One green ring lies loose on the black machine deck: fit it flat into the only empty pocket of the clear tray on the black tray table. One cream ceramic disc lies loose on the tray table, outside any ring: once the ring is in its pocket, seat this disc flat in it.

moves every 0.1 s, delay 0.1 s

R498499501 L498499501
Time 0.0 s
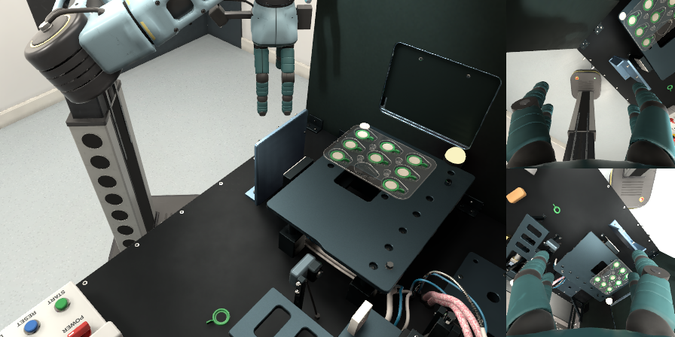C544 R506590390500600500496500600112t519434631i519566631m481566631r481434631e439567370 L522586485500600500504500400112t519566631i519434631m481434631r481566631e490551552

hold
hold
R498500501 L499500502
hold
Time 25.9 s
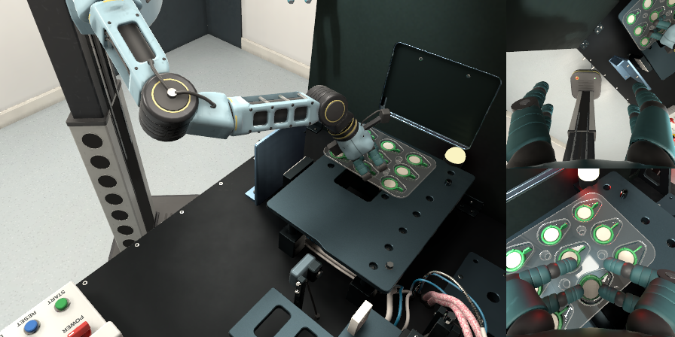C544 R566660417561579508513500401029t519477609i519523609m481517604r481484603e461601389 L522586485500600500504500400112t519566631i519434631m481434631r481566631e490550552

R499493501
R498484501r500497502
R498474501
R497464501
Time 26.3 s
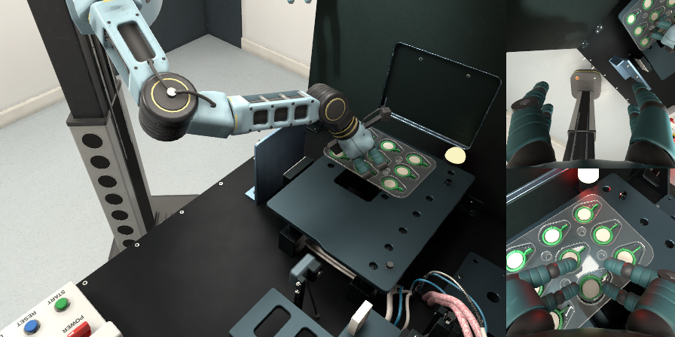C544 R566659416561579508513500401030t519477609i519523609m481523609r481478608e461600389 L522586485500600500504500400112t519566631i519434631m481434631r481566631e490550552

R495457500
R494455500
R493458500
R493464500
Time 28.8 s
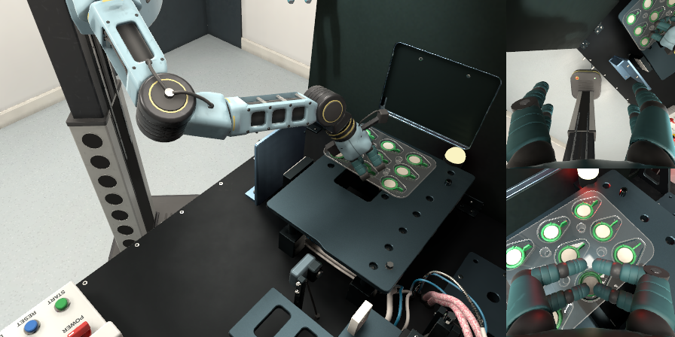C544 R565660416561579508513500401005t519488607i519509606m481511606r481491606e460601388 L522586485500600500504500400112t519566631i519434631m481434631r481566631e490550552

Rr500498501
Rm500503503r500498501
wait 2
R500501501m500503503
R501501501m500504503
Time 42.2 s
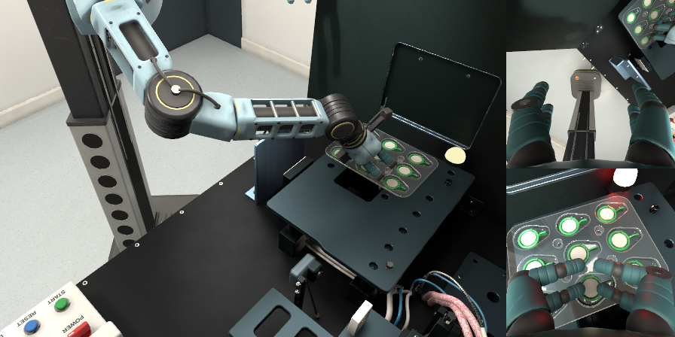C544 R567661419555579528545500411008t519486607i519511606m481515608r481485608e463600390 L521586485500600500504500400112t519566631i519434631m481434631r481566631e490551552

Rt500496502i500506502m500502501r500498501
Rt500496502i500507503m500503501r500496501
Ri500505502m500504501
Rr500496501
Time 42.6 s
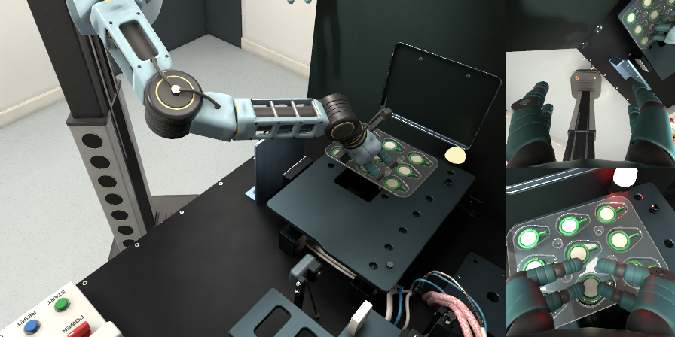C544 R567661419555579528545500411016t519483609i519516608m481516608r481484608e463600390 L521586485500600500504500400112t519566631i519434631m481434631r481566631e490551552

Rm500504501r500497501
hold
Rm500503502r500498502
Rm500502502
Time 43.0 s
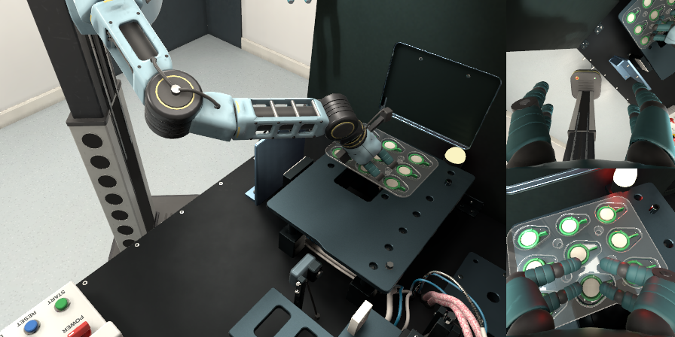C544 R567661419555579528545500411020t519482609i519518609m481519608r481481608e463600390 L521586485500600500504500400112t519566631i519434631m481434631r481566631e490551552

hold
hold
hold
R499497502t500495500i500505500m500506501r500493501
R499492502m500507501
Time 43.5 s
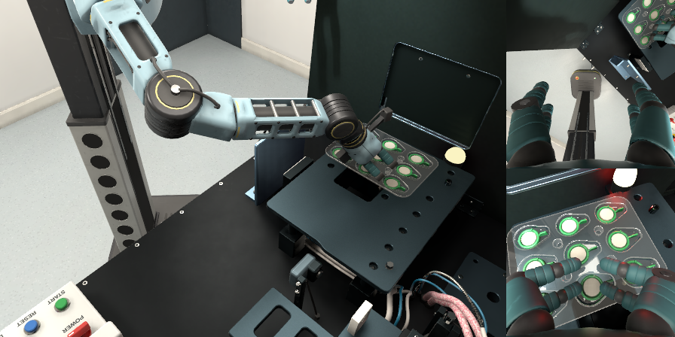C544 R567661419555579528545500411020t519482609i519518609m481519609r481481609e463600390 L521586485500600500504500400112t519566631i519434631m481434631r481566631e490551552

R498481501r500492500
R497469500m500503500r500497500
R496459500m500499500r500501499
R494454500m500498499
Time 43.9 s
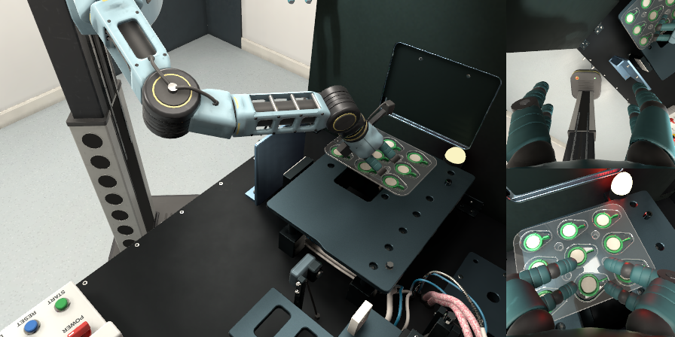C544 R567656419555579528545500411030t519477609i519523609m481525610r481474610e463598388 L522586485500600500504500400112t519566631i519434631m481434631r481566631e490551552

R494455499r500502499
R494460498
R494468498m500499500r500501500
R495474499
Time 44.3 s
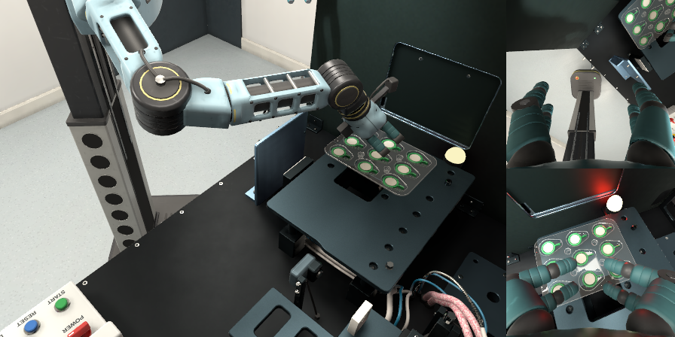C544 R565641418555579528545500411030t519477609i519523609m481524609r481476609e461593384 L521586485500600500504500400112t519566631i519434631m481434631r481566631e490551552

R496483500
hold
hold
hold
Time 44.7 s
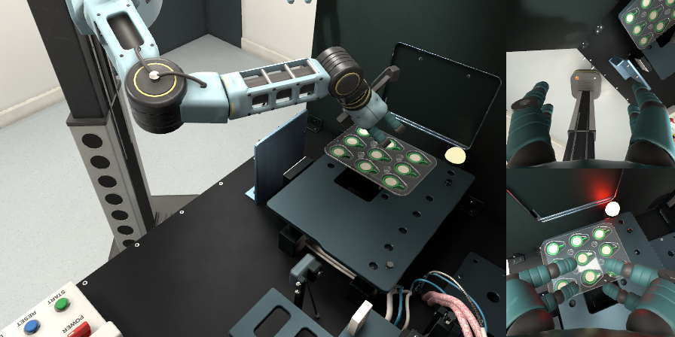C544 R565636418555579528545500411030t519477609i519523609m481523609r481477609e460591382 L521586485500600500504500400112t519566631i519434631m481434631r481566631e490551552

hold
R500514502t500505500i500495500m500495500r500505500
R502530504
R504545505t500505500i500495500m500495500r500505500
R504549506t500505500i500495500m500495500r500505500
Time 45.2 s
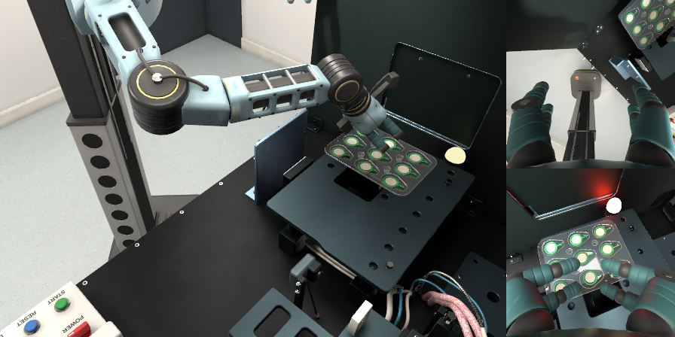C544 R565641418555579528545500411022t519481609i519519609m481519609r481480609e460592383 L521586485500600500504500400112t519566631i519434631m481434631r481566631e490551552

R503547505t500505500i500495500m500495500r500505500
R501541504t500505500i500495500m500495500r500505500
R500530502t500505500i500495500m500495500r500505500
R499522502t500502500i500497500m500497500r500503500
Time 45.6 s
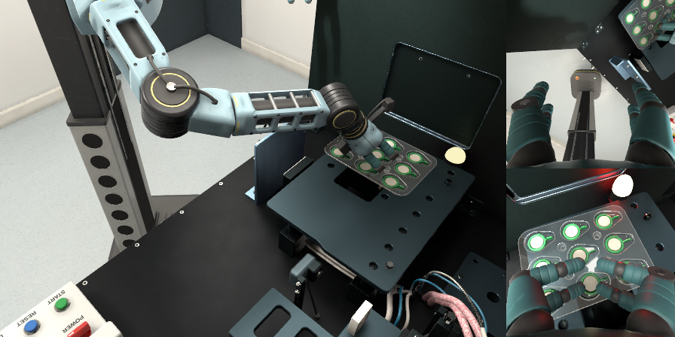C544 R567655419554579528546501411012t519486609i519515609m481515609r481485609e462598388 L522586485500600500504500400112t519566631i519434631m481434631r481566631e490551552

Rt500502499i500497499m500497499r500503499
R498506502t500501500i500498500m500498500r500502500
R497501502t500502499i500498499m500498499r500502499
Rt500503498i500496497m500496497r500504497
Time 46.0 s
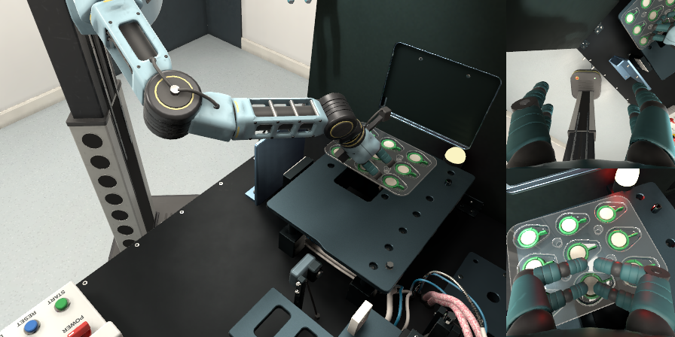C544 R567661420555579528545500411005t519489609i519511609m481511609r481489609e463600389 L522586485500600500504500400112t519566631i519434631m481434631r481566631e490551552

R497499502t500500501i500499501m500499501r500501501
R497499502t500499501i500500501m500500501
Rt500499501r500499502
hold
